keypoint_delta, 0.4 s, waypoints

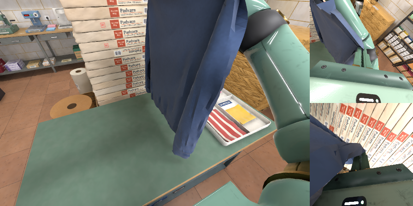R -24 -21 659, -40 31 86, -68 -73 -5, 3. L 138 -23 290, 44 47 77, 90 -19 -39, 3. Base. Head -25 42. Camera 1481, 0 67 74, 100 0 0

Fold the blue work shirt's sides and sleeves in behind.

R500500500496495500502502501 L499499499497501502506499499 B500500500
